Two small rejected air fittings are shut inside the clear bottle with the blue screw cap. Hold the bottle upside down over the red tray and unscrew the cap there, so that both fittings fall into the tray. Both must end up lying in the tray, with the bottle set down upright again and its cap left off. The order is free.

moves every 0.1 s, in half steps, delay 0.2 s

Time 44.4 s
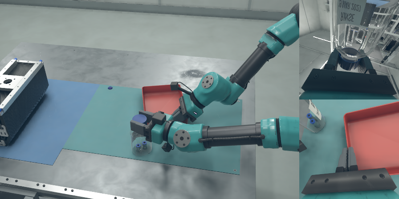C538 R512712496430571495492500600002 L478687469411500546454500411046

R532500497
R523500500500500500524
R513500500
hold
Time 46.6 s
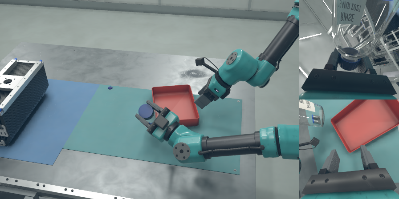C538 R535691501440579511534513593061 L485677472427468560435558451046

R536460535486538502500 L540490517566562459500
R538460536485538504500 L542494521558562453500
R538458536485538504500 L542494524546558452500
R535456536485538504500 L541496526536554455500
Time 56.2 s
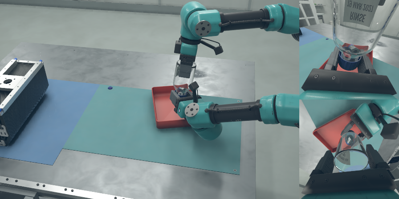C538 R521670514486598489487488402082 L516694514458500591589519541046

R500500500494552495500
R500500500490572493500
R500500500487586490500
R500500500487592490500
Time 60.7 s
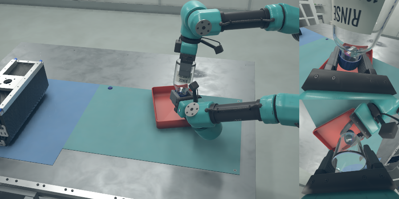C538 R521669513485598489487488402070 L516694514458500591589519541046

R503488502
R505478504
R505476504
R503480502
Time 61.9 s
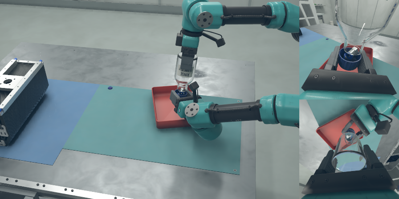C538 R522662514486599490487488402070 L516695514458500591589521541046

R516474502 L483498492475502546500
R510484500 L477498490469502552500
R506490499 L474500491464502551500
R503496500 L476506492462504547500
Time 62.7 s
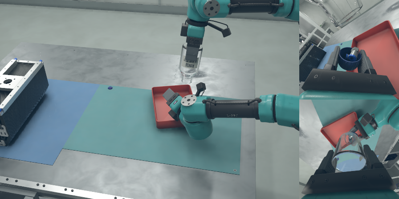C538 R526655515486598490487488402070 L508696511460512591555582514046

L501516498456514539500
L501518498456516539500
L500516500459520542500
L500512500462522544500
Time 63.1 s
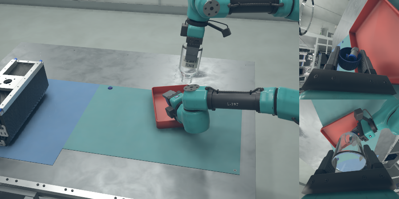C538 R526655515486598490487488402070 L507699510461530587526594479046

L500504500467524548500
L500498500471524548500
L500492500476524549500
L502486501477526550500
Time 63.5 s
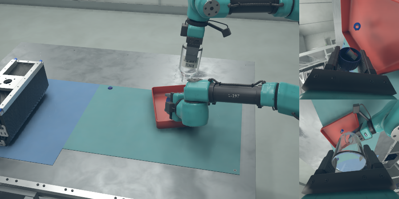C538 R526655515486598490487488402070 L507701510462542583489587451046

L502486501478524546500
L500486500481520538500
L500490500486516529500
L500494500492512521500
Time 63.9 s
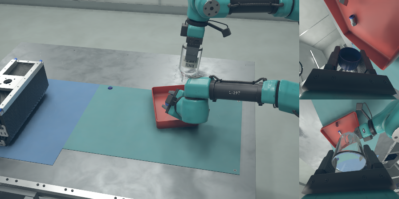C538 R526655515486598490487488402070 L507699510462542582450566443046

L500498500496506512500
hold
hold
R508494503490510497500 L499500494506492489500
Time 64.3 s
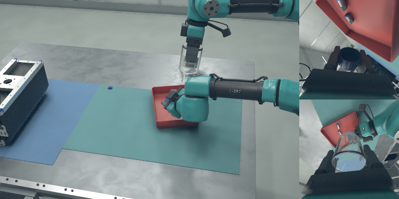C538 R526655515486598490487488402070 L507698510462542582435552444046

R515488506476522495500 L498500489511484476500
R524482511464534491500 L499498482519476462500
R529482512457542488500 L498500476526470452500
R530480507453546482500 L497496470528468449500
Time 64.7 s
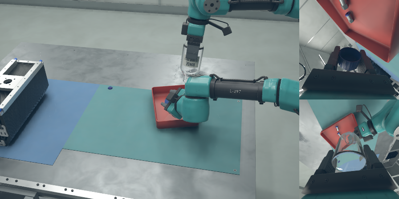C538 R528654516487598483479480404070 L507698509461542582443559442046

R528482503453546480500 L496496469528468449500
R524486501455546476500 L496498469528468449500
R522490501458546473500 L497498468528468449500
R518494496457546470500 L495500466528468449500
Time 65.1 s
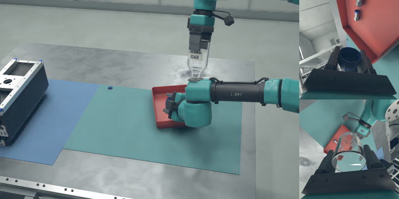C538 R534650517488589455447456428070 L506697503457541581484584449046

R518494493458544469500 L495498466530468450500
R516496492460544467500 L497502468530468450500
R514496488459544464500 L495502466530468450500
R512500487460542463500 L495504466530468450500
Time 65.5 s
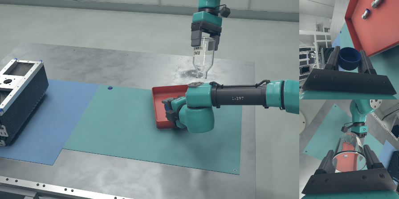C538 R538649516486574434418454466070 L506697496454540579528591470046

R511502486459542462500 L495506466533466450500
R508504483460542460500 L498510469533466450500
R508506483461540458500 L497512470532468451500
R504510481461538458500 L498514473530468453500
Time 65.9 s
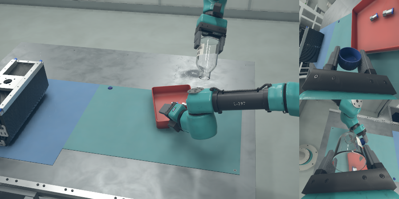C538 R541649513480556420403475506070 L505698489449540576565576502046

R503510480461538458500 L496518475533466452500
R504512478462536457500 L497522478533466452500
R504514475464536455500 L497526478534468455500
R500518473464536455500 L497532480532468457500
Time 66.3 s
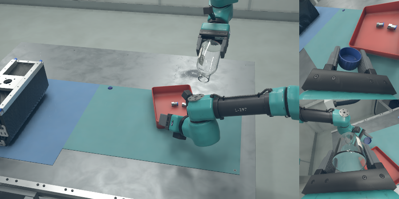C538 R541651509470540413408512537070 L504701483446541573582543537046

R499518472461534456500 L498538483530470460500
R499520472461534456500 L498538489518482476500
R497520470462532457500 L499536492
R495522466461532456500 L500528497
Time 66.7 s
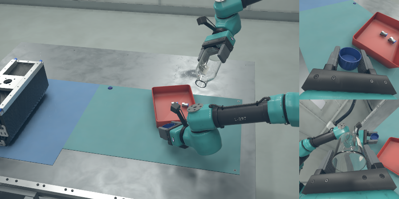C538 R542655503457527414432553550070 L504708479442542570578504562046

R494526468461532456500 L500518500
R494528465459532454500 L500508500
R493530462461530456500
R494528465464528461500
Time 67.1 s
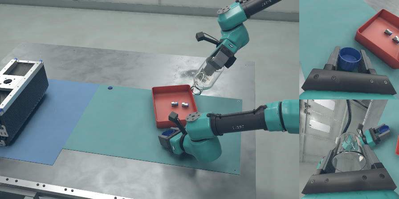C538 R540660496444519419468584543070 L503714478442542570577500564046

R494524471468524466500
R495520476475518474500
R498514483483512482500 L500502500500500500528
R499506492492506491500
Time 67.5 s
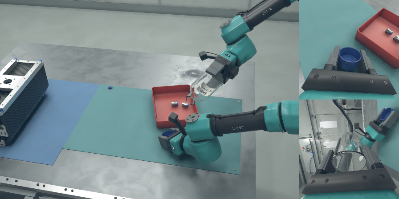C538 R539666489433518428504598521070 L503714478442542570577500564046

L500500500
hold
hold
hold
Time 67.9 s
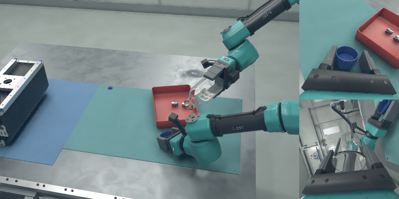C538 R538668486431518430513598513070 L503715478442542570577500564064

hold
hold
L511482488
L524464478501500498510
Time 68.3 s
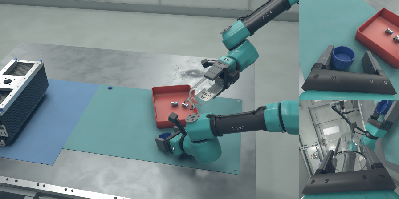C538 R538668486431518430513598513070 L503715478442542570577500564074

L538446466509498492500
L553438460519496482517
L561432456531492468500
L564436461541490458500
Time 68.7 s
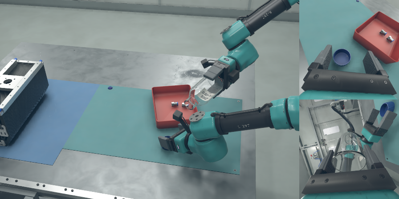C538 R538668486431518430513598513070 L508708474442542570576496565084

L566438465546490455500
L566440469549490454500
L565442474549490454500
L564444478548490456500
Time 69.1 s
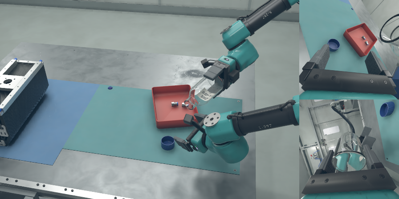C538 R538668486431518430513598513070 L522693465447536577565459564094

L558446483549490454500
L550452490551492456500
L541456498551492456500
L530462507550490457500
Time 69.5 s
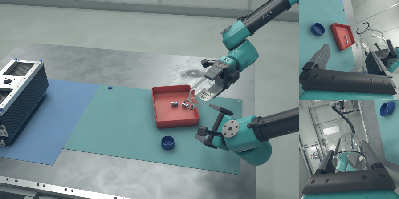C538 R538668486431518430513598513070 L535681460451523584540420546094

L516466519550490457500
L502474531550492460500
L484482548542492467500
L467490560534494475500
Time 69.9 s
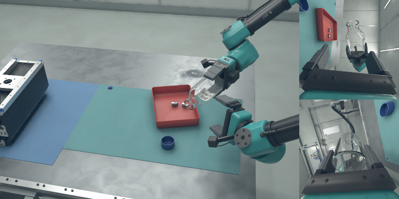C538 R538668486431518430513598513070 L542672461449508586507401513094

L459494564520496487500
R500500500499500502500 L460498563
L465498554500500500500
L472500544
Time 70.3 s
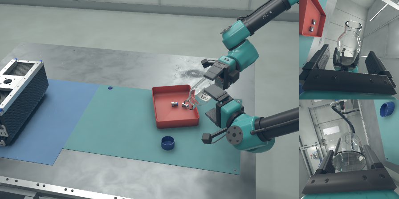C538 R538668486431518430513598513070 L536670473445496584488402488094

L480498530
R500498500 L487500520500500500460
L494498508500500500460
L499500502500500500460
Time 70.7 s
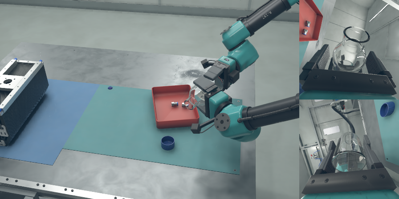C538 R538668486431518430512598512070 L530669483446496584488402488094

hold
hold
hold
L500500500500500500460
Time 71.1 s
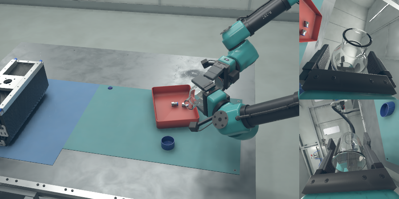C538 R538668486431518430512598512070 L529669484446496584488402487094

L500500500500500500460
L500500500500500500460
L500500500500500500490
L500500500500500500490
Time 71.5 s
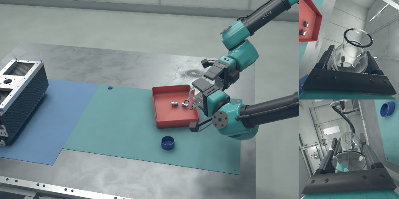C538 R538668486431517430512598512070 L529669484446496584488402487070

L500500500500500500490
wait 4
R500500500500500500524
hold
hold
hold
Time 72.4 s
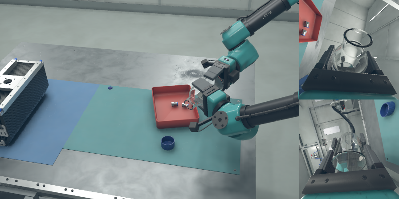C538 R538668486431517430512598512075 L529669484446496584488402488069

hold
hold
R510498510
R528494529
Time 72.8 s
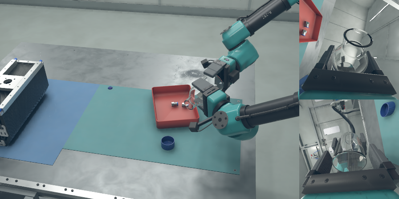C538 R538668486431517430512598512094 L529669484446496584488402488069

R542490541504498498500 L491500498494500505500
R546490545509492494500 L476502492485498514500
R541500538517482488500 L457508488475498524500
R532510531528474483500 L442514484464498535500
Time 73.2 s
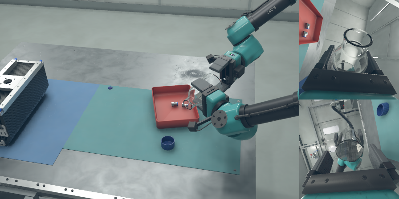C538 R545666493432520430513598515094 L527669484446497584491401491069

R522518527534470481500 L432520481458498543500
R518526529537470480500 L430522480455496544500
R513534532542472481500 L432528481455494544500
R510542533543474482500 L434530481455496544500
